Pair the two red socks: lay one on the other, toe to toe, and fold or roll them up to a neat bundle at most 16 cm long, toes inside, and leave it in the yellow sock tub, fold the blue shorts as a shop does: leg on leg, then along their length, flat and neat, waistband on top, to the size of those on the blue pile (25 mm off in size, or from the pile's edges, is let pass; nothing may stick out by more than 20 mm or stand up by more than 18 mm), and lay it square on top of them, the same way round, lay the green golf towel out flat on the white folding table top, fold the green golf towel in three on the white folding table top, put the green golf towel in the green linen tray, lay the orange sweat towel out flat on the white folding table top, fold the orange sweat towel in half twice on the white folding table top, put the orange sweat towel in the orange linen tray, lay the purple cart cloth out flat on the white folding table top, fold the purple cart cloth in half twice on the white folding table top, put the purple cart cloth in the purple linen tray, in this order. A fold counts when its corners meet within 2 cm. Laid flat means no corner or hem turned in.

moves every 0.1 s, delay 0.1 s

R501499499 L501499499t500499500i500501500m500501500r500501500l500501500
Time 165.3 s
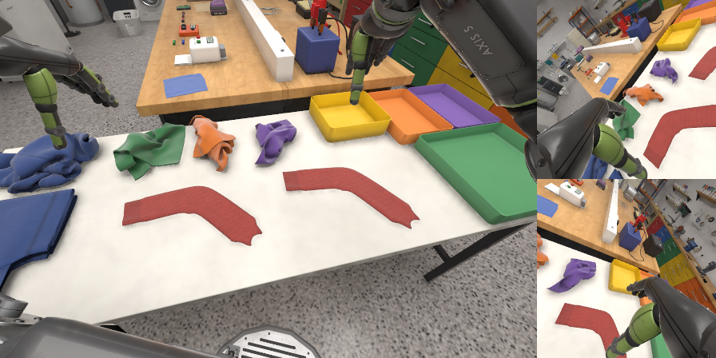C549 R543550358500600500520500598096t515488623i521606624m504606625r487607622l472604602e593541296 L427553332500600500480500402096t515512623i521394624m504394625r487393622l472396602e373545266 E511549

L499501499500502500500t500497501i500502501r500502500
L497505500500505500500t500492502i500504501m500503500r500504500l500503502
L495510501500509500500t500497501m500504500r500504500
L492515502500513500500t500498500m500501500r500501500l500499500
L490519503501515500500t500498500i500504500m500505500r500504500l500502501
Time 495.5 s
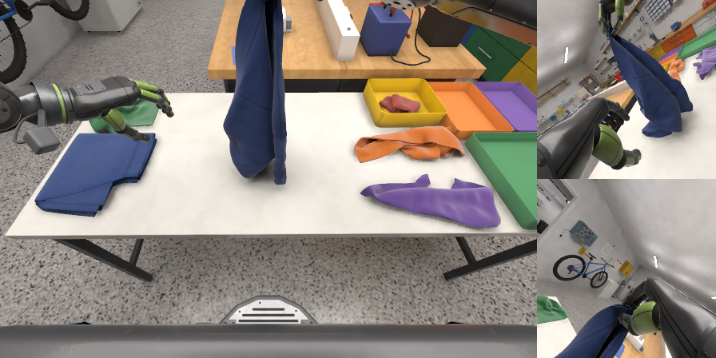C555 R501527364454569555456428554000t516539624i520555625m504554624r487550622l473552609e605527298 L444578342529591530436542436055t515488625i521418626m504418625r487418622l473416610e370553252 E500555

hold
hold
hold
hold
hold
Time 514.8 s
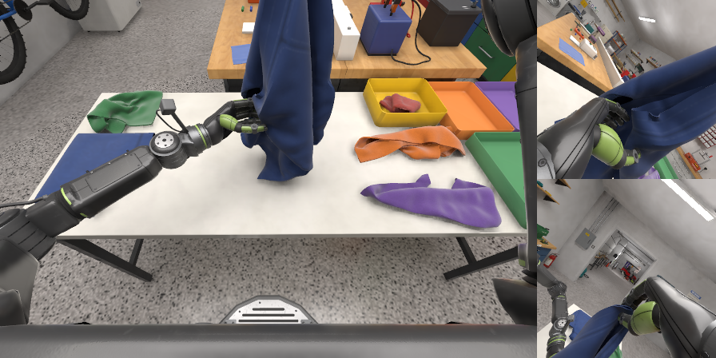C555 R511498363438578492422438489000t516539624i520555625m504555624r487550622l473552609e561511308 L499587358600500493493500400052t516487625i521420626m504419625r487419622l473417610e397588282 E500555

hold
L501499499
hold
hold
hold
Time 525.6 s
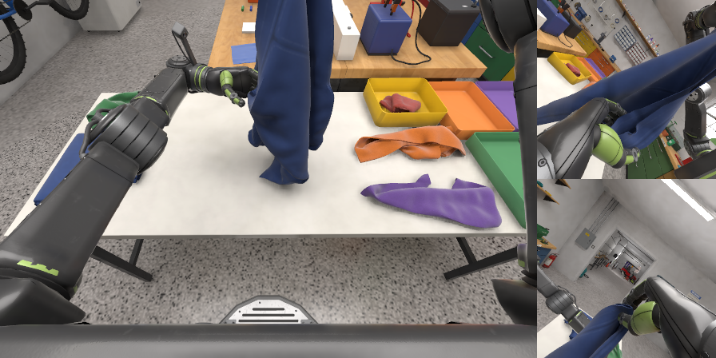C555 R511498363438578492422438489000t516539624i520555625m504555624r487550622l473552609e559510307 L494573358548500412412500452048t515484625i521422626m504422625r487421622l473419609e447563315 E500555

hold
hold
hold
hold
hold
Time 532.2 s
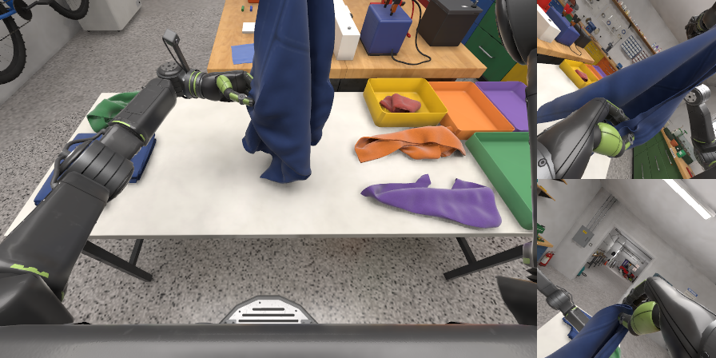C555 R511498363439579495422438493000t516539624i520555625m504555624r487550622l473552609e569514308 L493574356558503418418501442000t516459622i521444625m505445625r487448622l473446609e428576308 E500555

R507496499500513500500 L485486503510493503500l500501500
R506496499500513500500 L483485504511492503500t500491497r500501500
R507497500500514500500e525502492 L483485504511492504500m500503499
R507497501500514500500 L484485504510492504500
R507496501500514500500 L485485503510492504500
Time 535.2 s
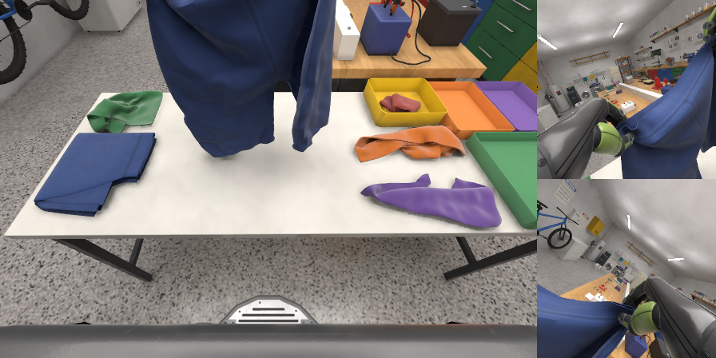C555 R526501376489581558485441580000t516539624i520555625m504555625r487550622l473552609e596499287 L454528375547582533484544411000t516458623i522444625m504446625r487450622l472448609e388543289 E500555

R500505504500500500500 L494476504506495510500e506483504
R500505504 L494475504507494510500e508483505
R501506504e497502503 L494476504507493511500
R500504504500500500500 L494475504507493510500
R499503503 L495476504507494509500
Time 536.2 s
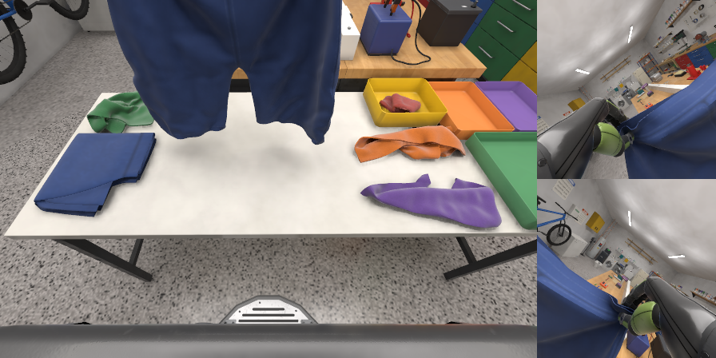C555 R525507381490582556485443581000t516539624i520555625m504555625r487550622l473552609e594501290 L446507381511582557486558419000t516458623i522444625m504446625r487450622l472448609e394528292 E500555

hold
hold
hold
R502499498
hold
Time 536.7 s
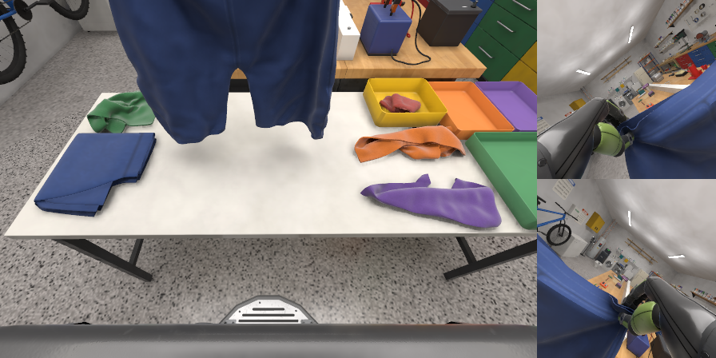C555 R525507382490582556485443581000t516539624i520555625m504555625r487550622l473552609e594501290 L446507381510582557486558420000t516458623i522444625m504446625r487450622l472448609e394528292 E500555

hold
R501498498
hold
E500499
E500484
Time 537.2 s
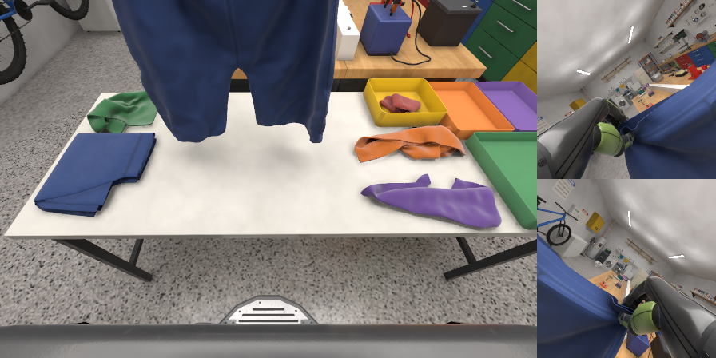C555 R525507381490582556485443581000t516539624i520555625m504555625r487550622l473552609e594501290 L446507381510582557486558420000t516458623i522444625m504446625r487450622l472448609e394528292 E500555

E500463
E500447
E500452
hold
hold
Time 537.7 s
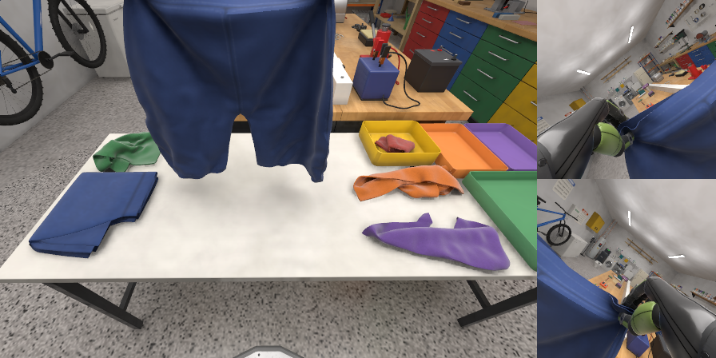C543 R525510378490582556485443581000t516539624i520555625m504555625r487550622l473552609e594504287 L446510378510582557487558420000t516458623i522444625m504446625r487450622l472448609e394532289 E500544

hold
hold
hold
hold
hold
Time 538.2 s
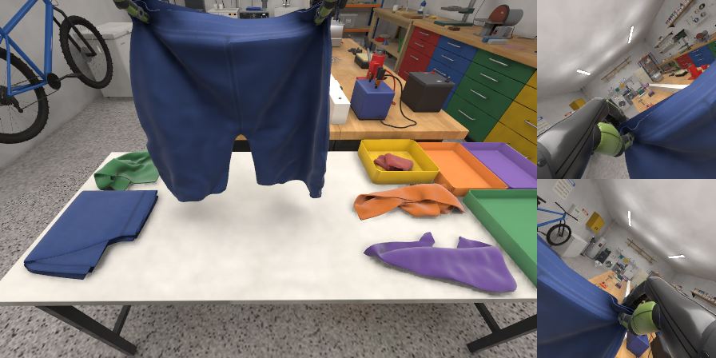C542 R525511378490582556485443581000t516539624i520555625m504555625r487550622l473552609e594505286 L446511378510582557487558420000t516458623i522444625m504446625r487450622l472448609e394532288 E500542

hold
hold
hold
hold
hold
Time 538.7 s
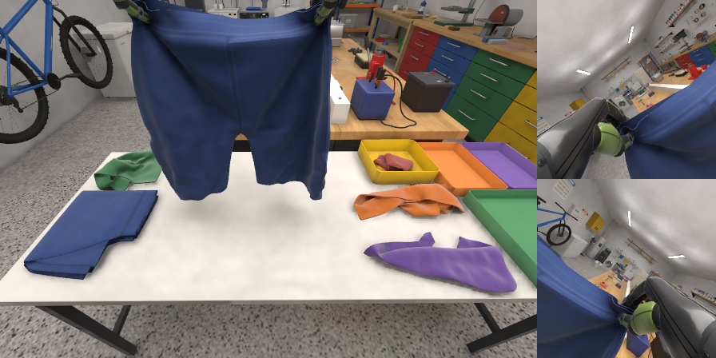C542 R525511378490582556485443581000t516539624i520555625m504555625r487550622l473552609e594505286 L446511378510582557487558420000t516458623i522444625m504446625r487450622l472448609e394532288 E500542

hold
hold
hold
hold
hold
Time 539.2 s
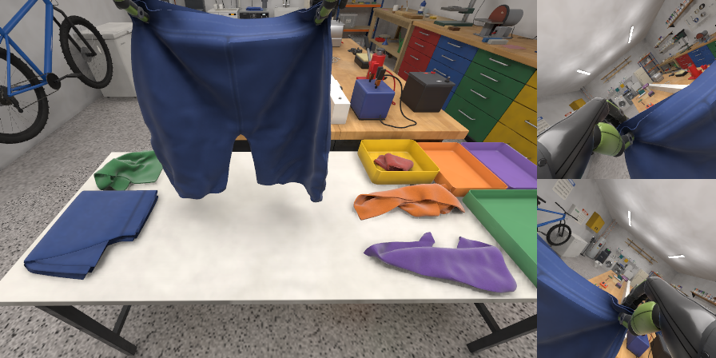C542 R525511378490582556485443581000t516539624i520555625m504555625r487550622l473552609e594505286 L446511378510582557486558420000t516458623i522444625m504446625r487450622l472448609e394532288 E500542

hold
hold
hold
hold
hold
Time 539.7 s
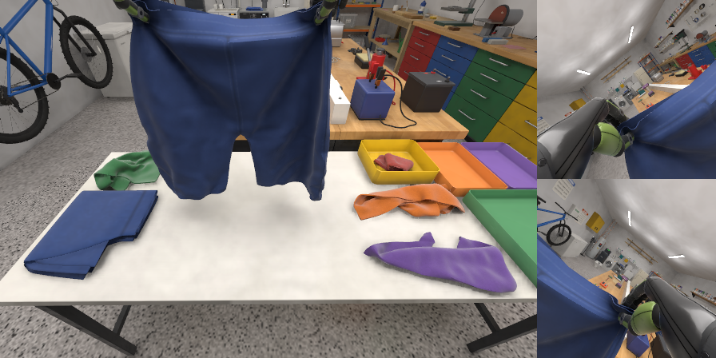C542 R525511378490582556485443581000t516539624i520555625m504555625r487550622l473552609e594505286 L446511378510582557487558420000t516458623i522444625m504446625r487450622l472448609e394532288 E500542

hold
hold
hold
hold
hold
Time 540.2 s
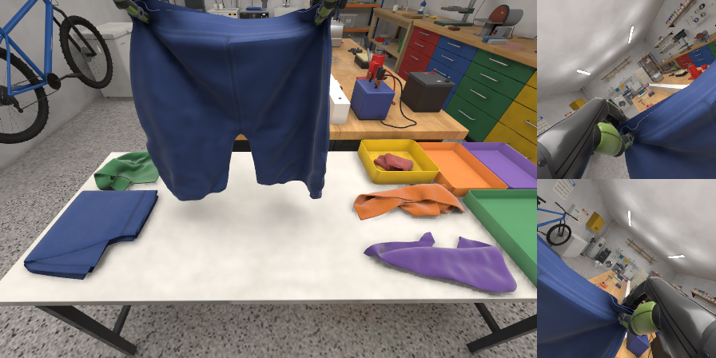C542 R525511378490582556485443581000t516539624i520555625m504555625r487550622l473552609e594505286 L446511378510582557487558420000t516458623i522444625m504446625r487450622l472448609e394532288 E500542

hold
hold
hold
hold
hold
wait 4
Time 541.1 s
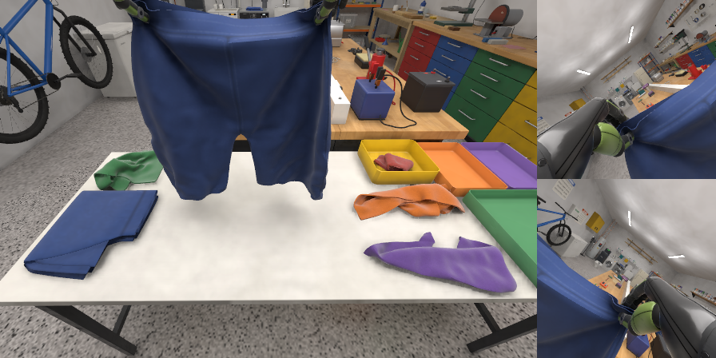C542 R525511378490582556485443581000t516539624i520555625m504555625r487550622l473552609e594505286 L446511378510582557487558420000t516458623i522444625m504446625r487450622l472448609e394532288 E500542

hold
hold
hold
hold
hold
R502500503501500500500 L501500504
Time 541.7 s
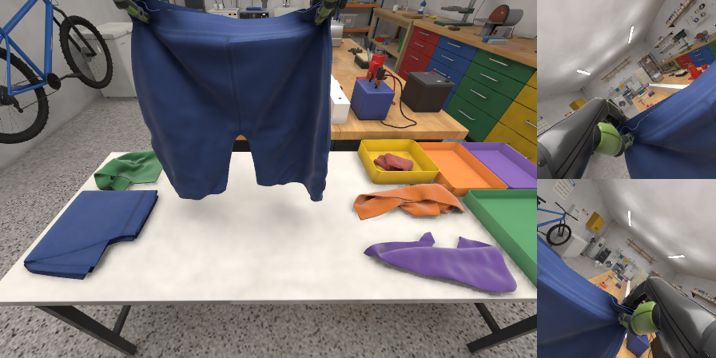C542 R525511378490582556485443581000t516539624i520555625m504555625r487550622l473552609e594505286 L446511378510582557487558420000t516458623i522444625m504446625r487450622l472448609e394532288 E500542

R502501509 L500501510501499500500
R502503516502501500500 L500503517502499500500
R502504521 L501504521503500500500
R502505524503501500500 L501505523503499500500
R502504525504501501500e489506511 L500504524503499500500
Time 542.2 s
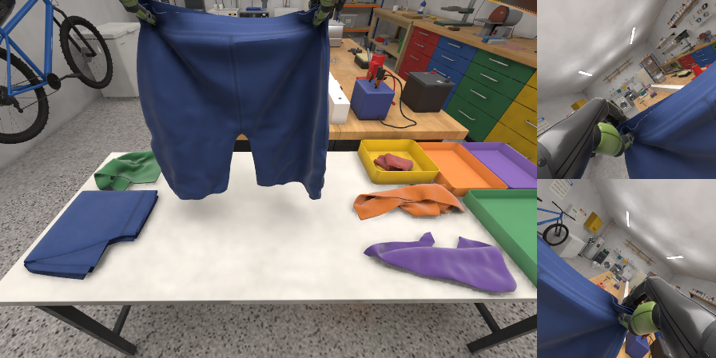C542 R526513387491581558486441579000t516539624i520555625m504555625r487550622l473552609e592507290 L445513386510580559487560421000t516458623i522444625m504446625r487450622l472448609e396534291 E500542

R503505524503501501500 L500505525503499500500
R504505524503502501500 L500504525503499500500
R503505525504502500500 L500504525503498500500
R503505526503501500500 L499505525503498499500
R502505525503501500500 L500505526503499499500
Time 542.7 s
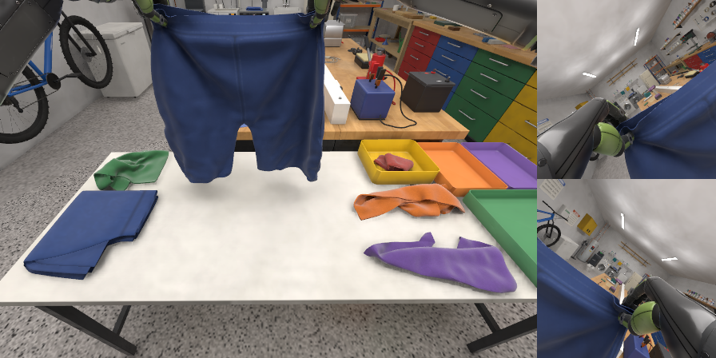C542 R526516401491577563489436576000t516540624i520555625m504555625r487550622l473552609e586511296 L445516401509577563489564424000t516458623i522444625m504446625r487450622l472448609e403535297 E500542

R502504525504501501500 L500504526504499500500
R503504525504501501500e481510512 L500504525504499500500
R503505524503502500500e478510512 L500505524503499500500
R502504524503502500500e475513513 L499505525503498500500
R503504525503501501500e473515513 L499504525503498500500
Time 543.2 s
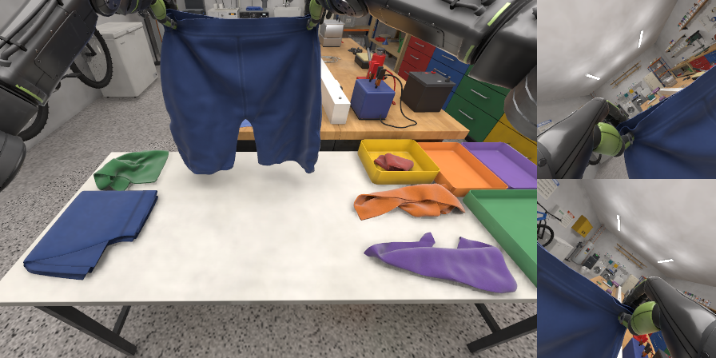C542 R527520416492574567491433573000t516540624i521555625m504555625r487550622l473552609e576516302 L445520416508574567491568427000t516458623i522444625m504446625r487450622l472448609e412537303 E500542

R504504522503501501500 L499504522503499500500
R504503517503501500500 L500502517503499500500
R503501511503501500500 L500501511
R503500506 L499499506502499500500
R503499501
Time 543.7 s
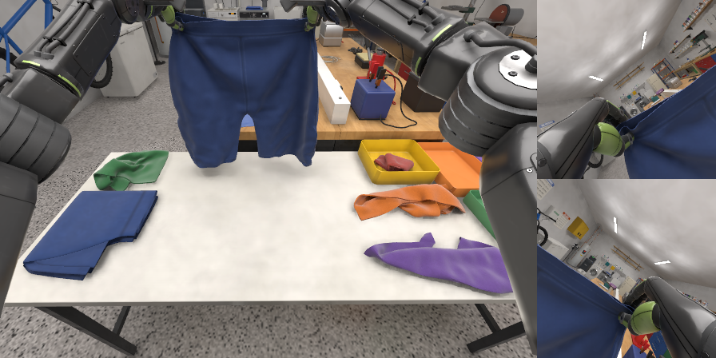C542 R527522427492571570492429570000t516541623i521555625m504554624r487550622l473552609e564523307 L445522427508571570492570429000t516458623i522444625m504446625r487450622l472448609e425535307 E500542

hold
R502498497
hold
hold
hold
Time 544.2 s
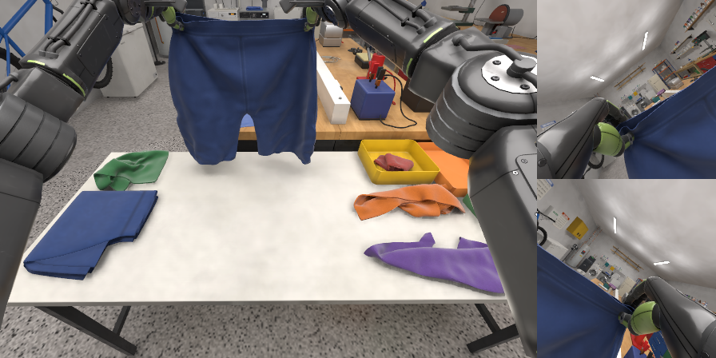C542 R527522428492571570492429570000t516541623i521555625m504554624r487550622l473552609e561524308 L445522428507571570493571430000t516458623i522444625m504446625r487450622l472448609e427535308 E500542

hold
hold
hold
hold
hold
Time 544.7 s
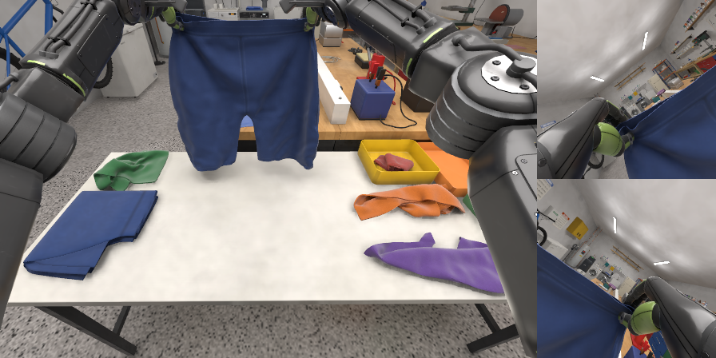C542 R527522428492571570492429570000t516541623i521555625m504554624r487550622l473552609e561524308 L445522428507571570493571430000t516458623i522444625m504446625r487450622l472448609e427535308 E500542

hold
hold
hold
hold
hold
